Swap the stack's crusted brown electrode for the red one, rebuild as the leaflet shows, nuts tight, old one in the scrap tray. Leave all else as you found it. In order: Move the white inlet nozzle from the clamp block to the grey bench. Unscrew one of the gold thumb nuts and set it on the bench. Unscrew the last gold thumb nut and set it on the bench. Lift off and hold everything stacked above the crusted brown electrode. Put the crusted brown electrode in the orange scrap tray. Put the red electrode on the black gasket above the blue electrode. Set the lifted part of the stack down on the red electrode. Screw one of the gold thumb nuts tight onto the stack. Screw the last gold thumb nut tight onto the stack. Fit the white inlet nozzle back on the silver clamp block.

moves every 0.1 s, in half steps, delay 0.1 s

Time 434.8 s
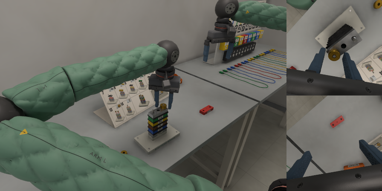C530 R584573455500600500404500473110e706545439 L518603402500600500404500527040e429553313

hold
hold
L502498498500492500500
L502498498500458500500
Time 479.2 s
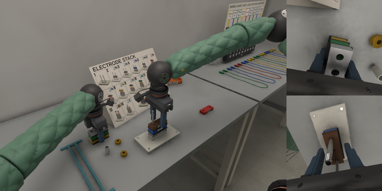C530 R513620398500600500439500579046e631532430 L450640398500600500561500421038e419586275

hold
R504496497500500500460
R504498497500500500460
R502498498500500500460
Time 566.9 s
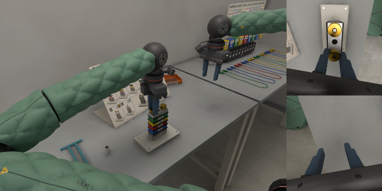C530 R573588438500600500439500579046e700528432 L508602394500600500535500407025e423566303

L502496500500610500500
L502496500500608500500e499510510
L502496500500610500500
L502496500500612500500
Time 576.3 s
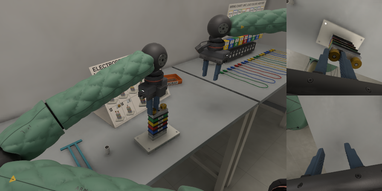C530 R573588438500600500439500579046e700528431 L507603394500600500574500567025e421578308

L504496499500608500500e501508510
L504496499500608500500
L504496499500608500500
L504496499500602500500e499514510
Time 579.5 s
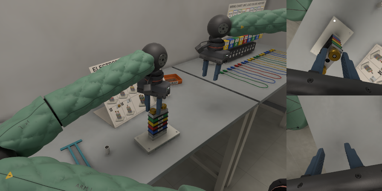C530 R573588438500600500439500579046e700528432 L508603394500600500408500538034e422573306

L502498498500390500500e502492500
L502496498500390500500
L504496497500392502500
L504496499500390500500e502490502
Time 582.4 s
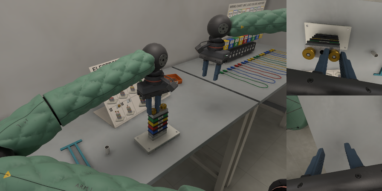C530 R573588438500600500439500579046e700528431 L508603393500600500409500459025e422571304

L502494502500600500500e499510510
L504494501500602500500
L504492501500600500500e499508510
L504492501500604500500e499508510
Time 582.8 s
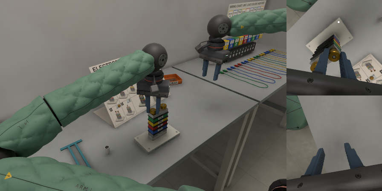C530 R573588438500600500439500579046e700528432 L507603393500600500405500533025e422573305

L504492501500602500500e499508510
L504492501500602500500e499508510
L506492501500602500500e500510512
L506492501500602500500e497514510
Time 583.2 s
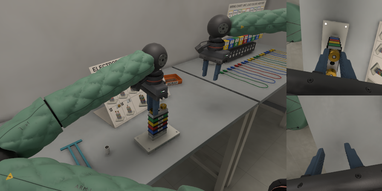C530 R573588438500600500439500579046e700528431 L507603393499600500455500589025e422574306

L506492501500602498500e499512510
L506490499500602498500e501508510
L506490499500602500500e499510510
L506490499500602500500e499510510
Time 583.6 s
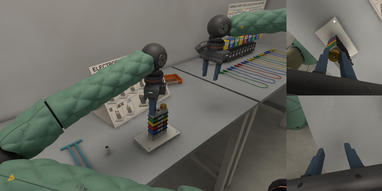C530 R573588438500600500439500579046e700528431 L507603394500600500529500596025e422576307

L506490499500594500500
L506490499500558500500
L506490499500522500500
hold
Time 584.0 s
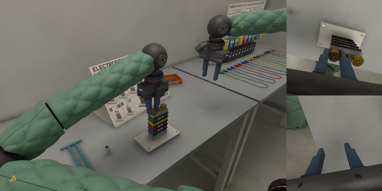C530 R573588438500600500439500579046e700528431 L507603394500600500581500559025e421578308

hold
L506490497500546500500
L506490497500590500500e499510508
L504490497500608500500e501506508
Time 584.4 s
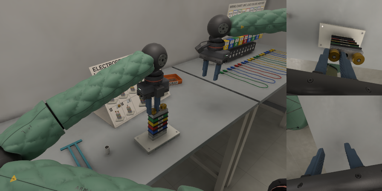C530 R573588438500600500439500579046e700528431 L507603394500600500592500538025e421579308

L504490497500608500500
L504492499500610500500
L504492499500602500500
L504492499500566500500e501504508
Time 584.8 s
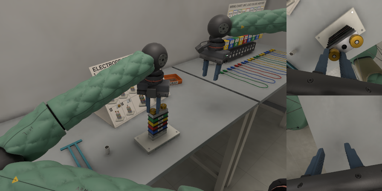C530 R573588438500600500439500579046e700528431 L507603394500600500595500470025e421581309

hold
hold
L502494498500502500500
hold
hold
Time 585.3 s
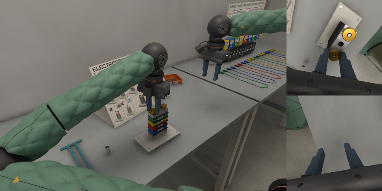C530 R573588438500600500439500579046e700528431 L508602394500600500583500444025e421581309

L502494498500500500515
hold
hold
hold
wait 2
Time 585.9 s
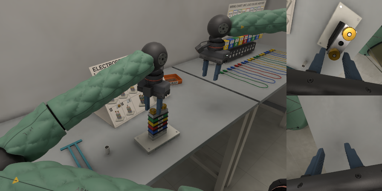C530 R573588438500600500439500579046e700528431 L507602394500600500583500444040e421581309

L504482499500484500500
L497466496500468500503
L466462484500462500500
L431468469500462500500
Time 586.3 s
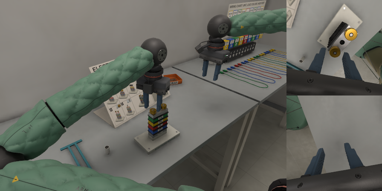C530 R573588438500600500439500579046e700528431 L506598393500600500590500457040e421580310

L410482462500462500500
L400496459500462500500e491524406
L402510461500464502500
L404520462500462502500
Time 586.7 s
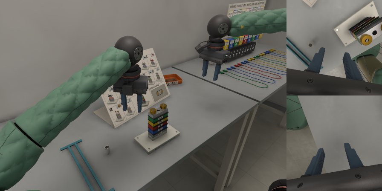C530 R573588438500600500439500579046e700528431 L485596385501600500599499485043e419584291

L415542467498462500500
L425562470498462500500
L442582476500462502500
L461592481500462502500
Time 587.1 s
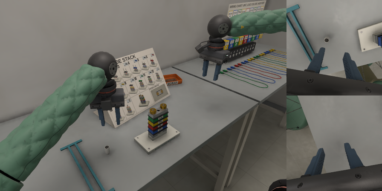C530 R573588438500600500439500579046e700528431 L467607378501600500599499514043e419592271

L481586491500464502500
L493574495500466502500
L500540498502478502500
hold
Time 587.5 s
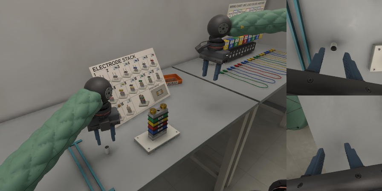C530 R573588438500600500439500579046e700528432 L463625377500600500592500539043e421596261

hold
L504496499
L504500499500500500493
L502514500
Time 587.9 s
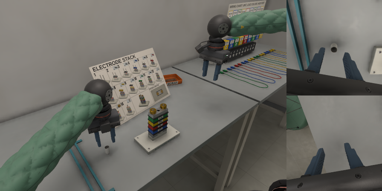C530 R573588438500600500439500579046e700528432 L463626377500600500591500541043e421596260

L502530498
L502536498
L504534497
L504526497
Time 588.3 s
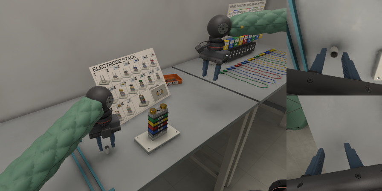C530 R573588438500600500439500579046e700528432 L463633377500600500591500541036e421597259

L502516498
L502506500500500500500
hold
hold
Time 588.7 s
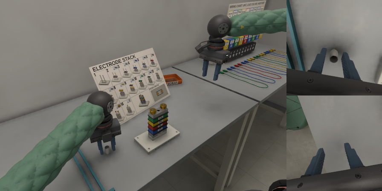C530 R573588438500600500439500579046e700528432 L463637377500600500591500541036e421597259

L502496498500500500464
hold
hold
hold
hold
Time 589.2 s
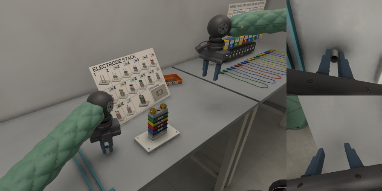C530 R573588438500600500439500579046e700528432 L463637376500600500591500541016e421597258

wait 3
L504466499500488500500
L504436499500474500500
L502418498500466500500
L504414497500464500500
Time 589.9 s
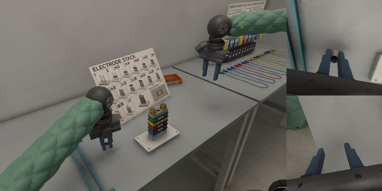C530 R573588438500600500439500579046e700528432 L463630377500600500587500549016e421597260

L506416501500464500500
L510420503500464500500
L517424506498462500500e495482541
L523432509498462500500e494478545
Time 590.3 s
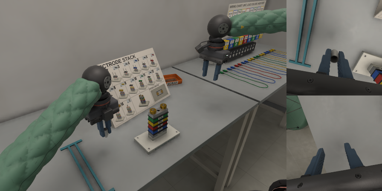C530 R573588438500600500439500579046e700528432 L464612377500600501570499571016e420595264

L530438510500462500500e496476547
L536446511500464500500
L542452514500464500500
L549460518500464500500
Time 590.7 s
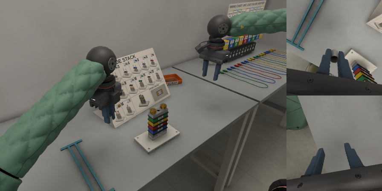C530 R573588438500600500439500579046e700528432 L471598380500600500544500590016e419588276

L555468521500464500500
L562476524500464500500
L566482527500464500500
L574486528500462500500
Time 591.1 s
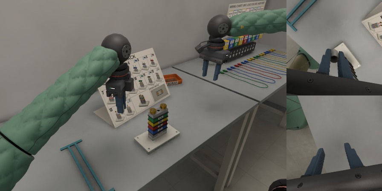C530 R573588438500600500439500579046e700528432 L483592385500600500517500599016e419583290

L579492530500462500500e508470574
L583496531500462500500e510470577
L581496531500464500500e512470577
L579498530500464500500
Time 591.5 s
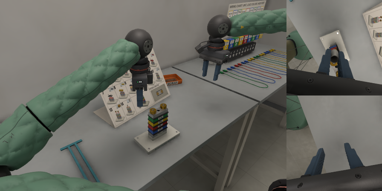C530 R573588438500600500439500579046e700528431 L497591391499600500492500600016e421578302

L570508527502464498500
L555520521502466498500
L530522510500480500500
L510518501500494500500
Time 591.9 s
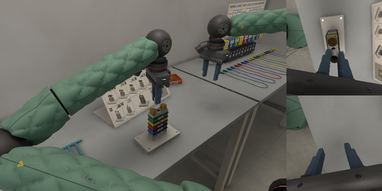C530 R573588438500600500439500579046e700528432 L512594397500600500466500594016e424573315

L504514497
L502512498
L502508500
hold
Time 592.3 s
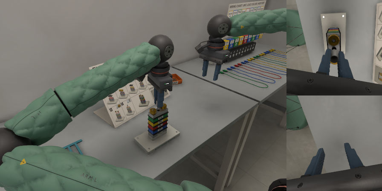C530 R573588438500600500439500579046e700528431 L513598398500600500463500593016e424575316

hold
hold
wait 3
L501496496
hold
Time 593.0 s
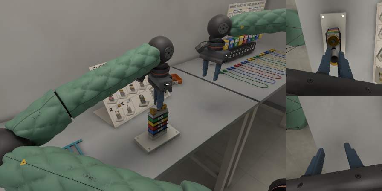C530 R573588438500600500439500579046e700528431 L513598398500600500463500593016e424575316

L504498497
L504498499
hold
hold
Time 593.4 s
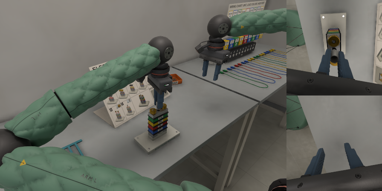C530 R573588438500600500439500579046e700528431 L513598398500600500463500593016e423575316

L504500497
L504504497500492500500
L504504497500476500500
L504504499500466500500e500496500
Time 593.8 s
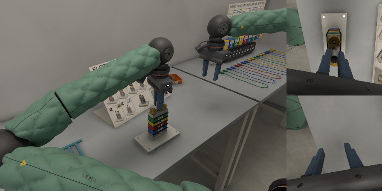C530 R573588438500600500439500579046e700528431 L513600398500600500456500590016e423575316

L502504500500464500500
L502500498500472500500
hold
L504498497
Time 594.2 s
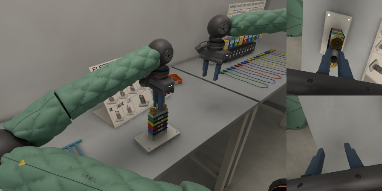C530 R573588438500600500439500579046e700528431 L513601398500600500439500579016e423574315

hold
hold
L502500500500490502500
L502504500500480502500
L504506497500476500500
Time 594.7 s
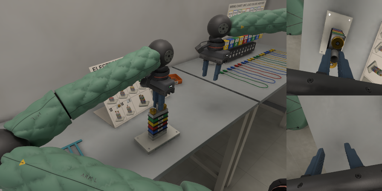C530 R573588438500600500439500579046e700528431 L513601398500600500435500576016e423574315

L504506497500478500500
L502502498500488500500
L502498498500496500500
hold
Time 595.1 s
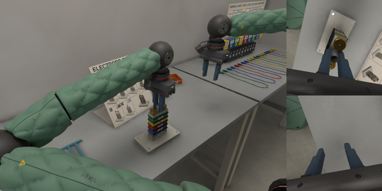C530 R573588438500600500439500579046e700528431 L513602398500600500426500568016e423575315

hold
L504498499500500500524
hold
hold
hold
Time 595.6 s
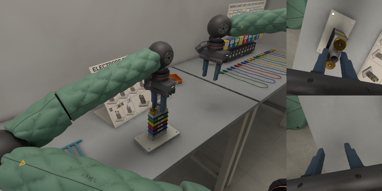C530 R573588438500600500439500579046e700528432 L513603398500600500426500567039e423575315

hold
hold
L502490498
L502480498
L504468497
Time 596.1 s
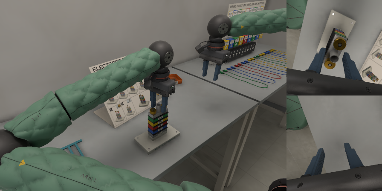C530 R573588438500600500439500579046e700528431 L513601398500600500426500567040e423574315

L504460499
L500450498500500500540e505482505
L495436493500500500540e506476501
L485432480500500500540
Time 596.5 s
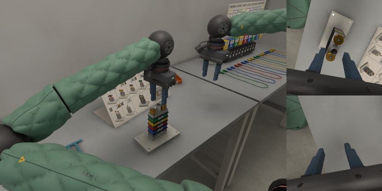C530 R573588438500600500439500579046e700528431 L512590397500600500426500567053e424570315

L473440463500500500540
L466454458500500500536
L471472464
L483484476
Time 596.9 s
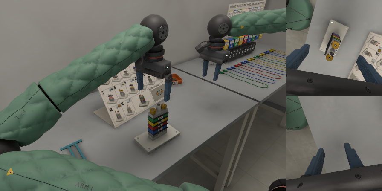C530 R573588438500600500439500579046e700528431 L506581390501600500426500567110e423570308

L494492489500500502500
hold
hold
hold
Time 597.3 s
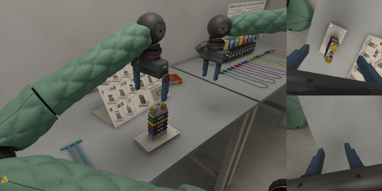C530 R573588438500600500439500579046e700528431 L505580388500600500426500568110e423570305

hold
hold
hold
hold
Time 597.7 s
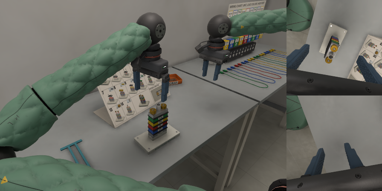C530 R573588438500600500439500579046e700528431 L504580388500600500426500567110e423570305

hold
hold
hold
hold
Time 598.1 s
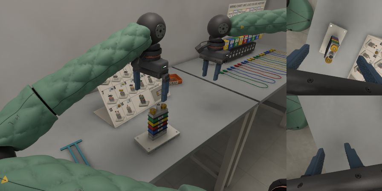C530 R573588438500600500439500579046e700528431 L504580388500600500426500567110e423570305

hold
hold
hold
hold
